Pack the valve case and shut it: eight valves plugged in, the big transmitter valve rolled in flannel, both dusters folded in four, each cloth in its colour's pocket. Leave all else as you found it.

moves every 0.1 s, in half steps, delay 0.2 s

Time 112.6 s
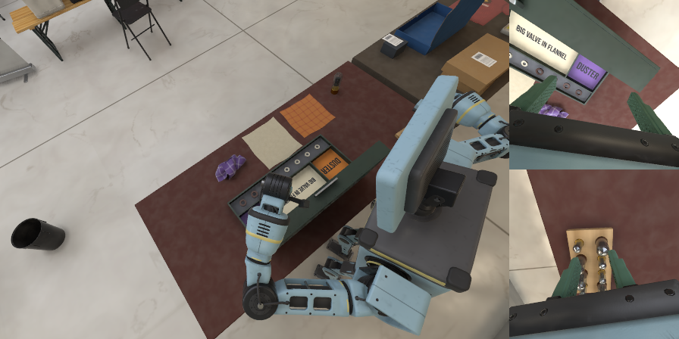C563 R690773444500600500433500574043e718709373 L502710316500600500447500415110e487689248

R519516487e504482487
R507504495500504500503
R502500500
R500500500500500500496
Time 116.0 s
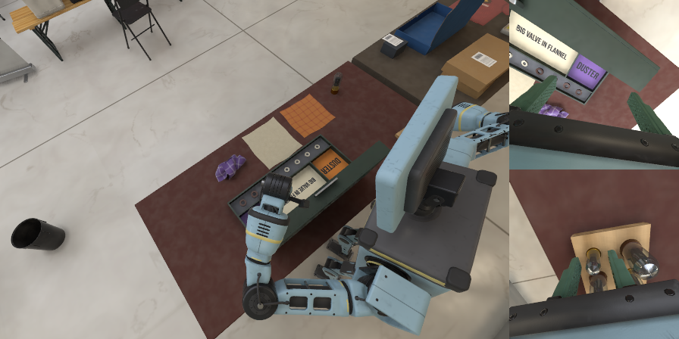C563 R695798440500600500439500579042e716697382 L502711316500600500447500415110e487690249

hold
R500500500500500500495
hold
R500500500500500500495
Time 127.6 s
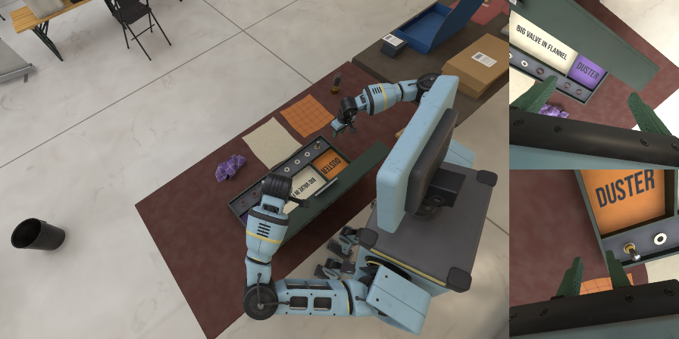C563 R588774438500600500414500449036e663697435 L502711316500600500447500415110e487690248

R592498530500530500500
R592498530500530500500
R594498529500532498500
R592500528500532498500e562526446
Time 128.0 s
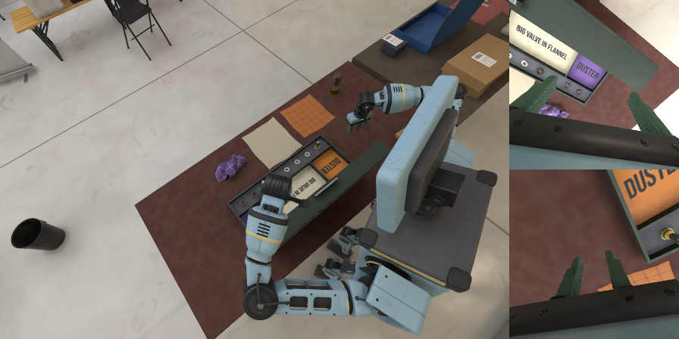C563 R609773444500600500405500470036e682703426 L502711316500600500447500415110e487690248

R589502526500532500500
R588502521500532500500
R588500519500532498500
R588500519500532498500e537514452
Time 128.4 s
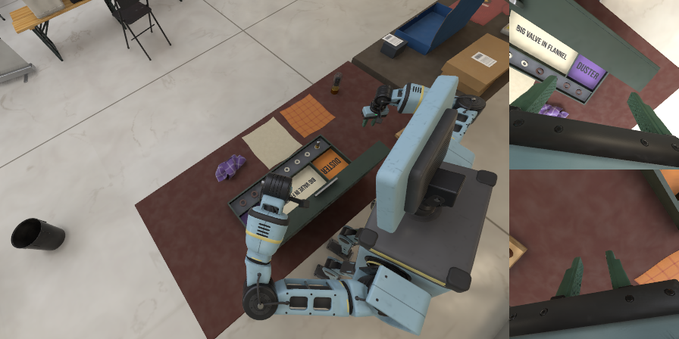C563 R629773451500600500400500493036e696708414 L502711316500600500447500415110e487690248

R584500517500532500500e533514453
R584502517500532500500e531514453
R585504515500532498500e526510458
R582504516500532498500e521508463
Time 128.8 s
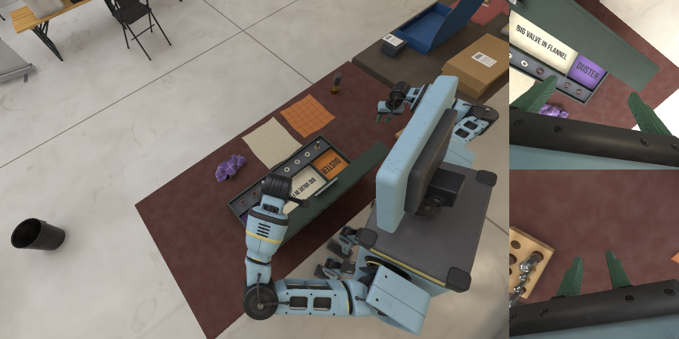C563 R647773455500600500402500518036e705711403 L502711316500600500447500415110e487690248

R581504514500532500500e518504467
R579506512500532500500e516506468
R577506511502532498500e513506472
R574508509500532498500e510504475
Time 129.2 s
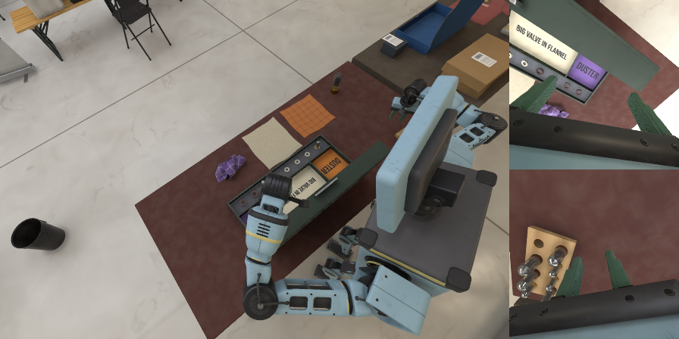C563 R666774458500600499409500541036e709713395 L502711316500600500447500415110e487690248

R572508506500532500500e510502477
R568510504500532500500e508508479
R567516502500532500500
R561526499500530498500
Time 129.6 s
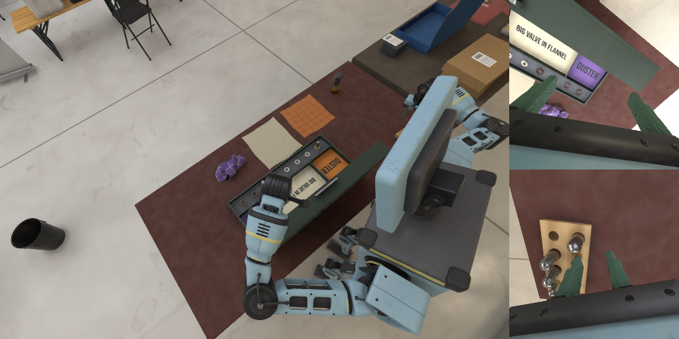C563 R682775460500600500421500562036e712714389 L502711316500600500447500415110e487690249

R547548498500522498500
R533568498500514500500e497524493
R518574499502508500500e494530499
R506566499e493524503
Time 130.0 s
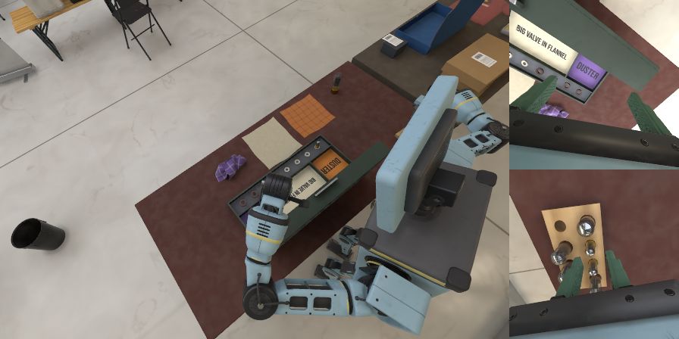C563 R695782460500600500436501577036e713716386 L502711316500600500447500415110e487690248

R500552500e493516505
R498536500e493516505
R500518500
R500504500500500500500
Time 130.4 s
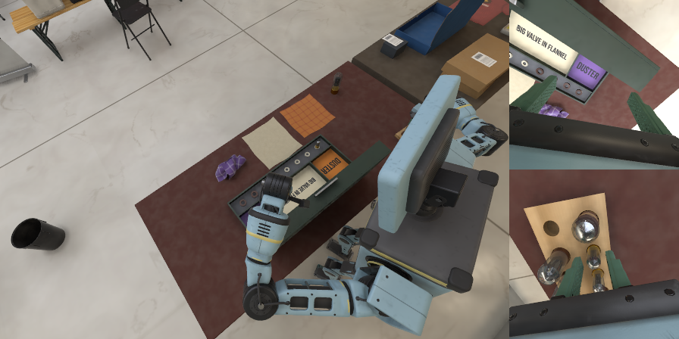C563 R697796460500600500439500579036e711721387 L502711316500600500447500415110e487689248

hold
hold
R500500500500500500495
hold
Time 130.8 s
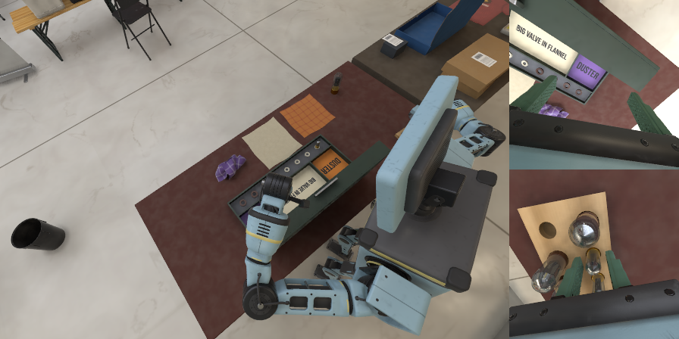C563 R697798460500600500439500579036e711722387 L502711316500600500447500415110e487690249

R500500500500500500495
hold
R500500500500500500495
hold
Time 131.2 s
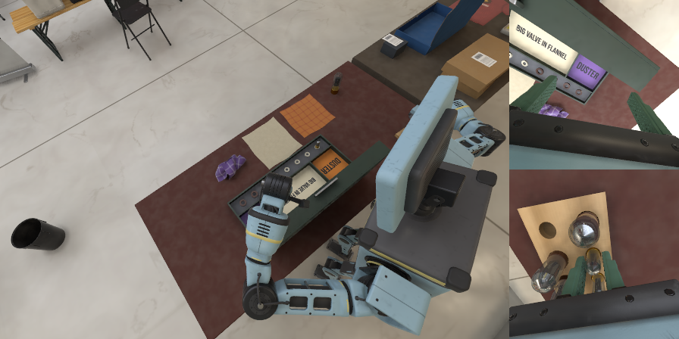C563 R697798460500600500439500579026e711722387 L502711316500600500447500415110e487690249

R500500500500500500495
hold
R500500500500500500495
hold
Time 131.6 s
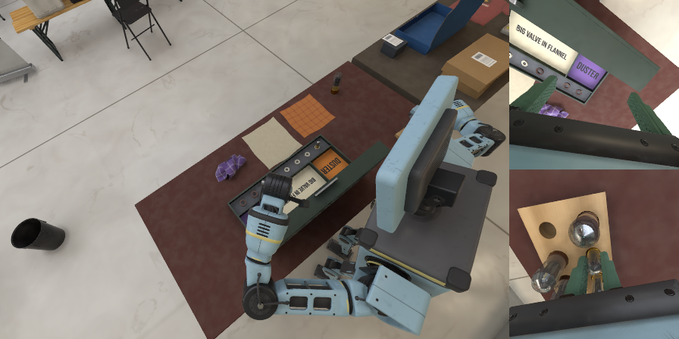C563 R697798460500600500439500579020e711722387 L502711316500600500447500415110e487690249

hold
R500490500
R500476500
R500456500
R500438500e509478493
R496420501500498500500e510476492
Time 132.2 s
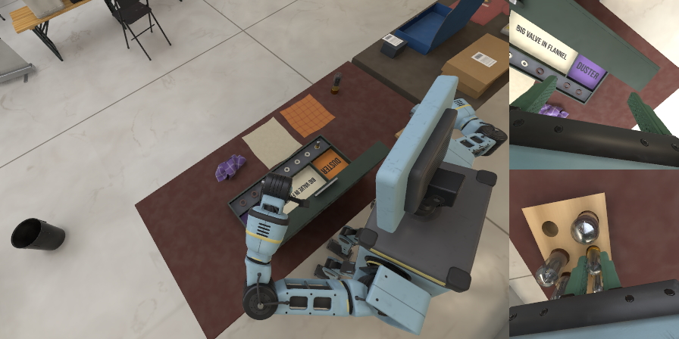C563 R697795460500600500439500579020e711721387 L502711316500600500447500415110e487690249

R489410502498494500500e507474497
R469420503498486500500e503474505
R450440506500478500500e497482516
R440464504500472500500e495488519
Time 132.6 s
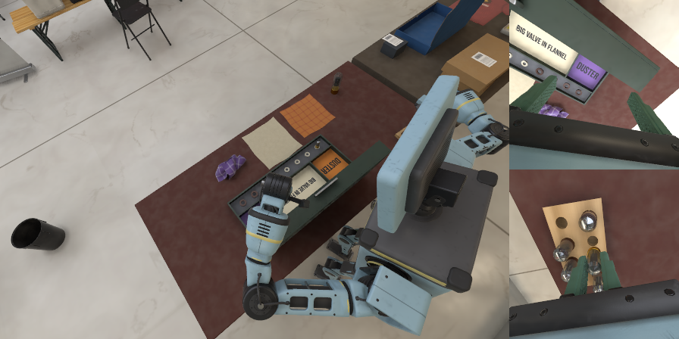C563 R694775460500600500435500576020e713714386 L502711316500600500447500415110e487690248

R435486501498468500500e492494521
R429494498500466500500e490498525
R426496495500466502500
R422498490500466502500
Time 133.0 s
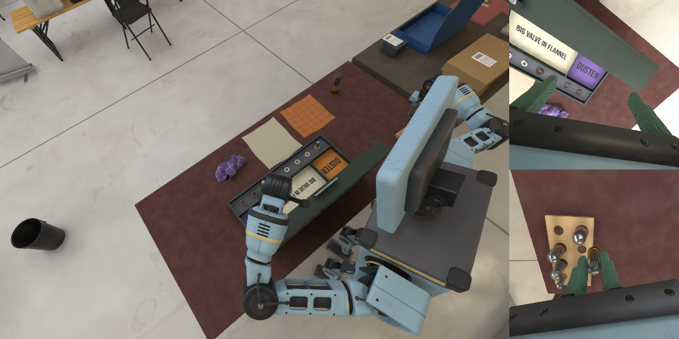C563 R682770461501600500421501562020e712713389 L502711316500600500447500415110e487689248

R417498487500466500500
R413498487500466500500e482496535
R413498487498466500500e479500537
R411498484500466502500e477498539
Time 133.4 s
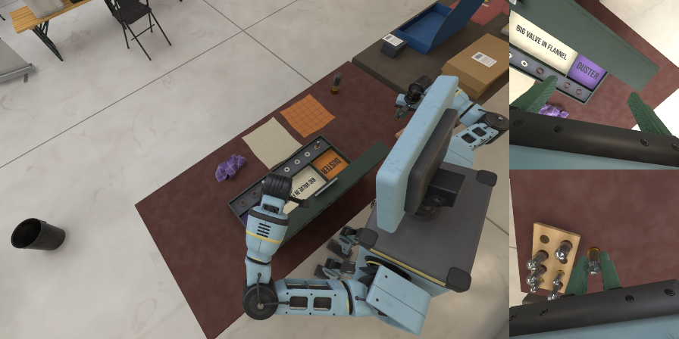C563 R665770458501600500408501539020e710711394 L502711316500600500447500415110e487690249

R409498484500468502500e474492542
R410496482500466500500e469488547
R410498480498466500500e465490549
R408498478500468502500
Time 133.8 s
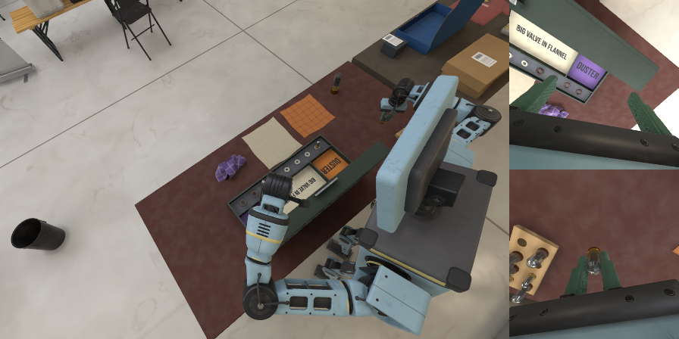C563 R643769454501600500401501512020e703710406 L502711316500600500447500415110e487689248

R409500474500472500500
R408498470500474500500
R405500463500476500500
R405502461500480502500
